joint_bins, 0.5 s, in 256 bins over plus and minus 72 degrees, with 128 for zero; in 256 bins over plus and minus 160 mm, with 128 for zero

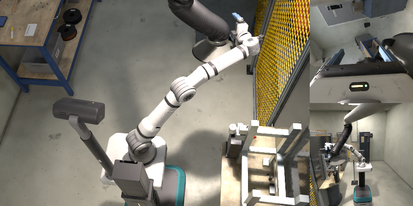R joints 55 38 46 68 78 -163, 626 -449 700, 88 34 -34, -36 -1 -93, 110. Torso joints 591. Camera -544 -319 1944, 48 15 -87, 13 -99 -10

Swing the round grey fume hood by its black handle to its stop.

126 146 102 136 130 122 255 128
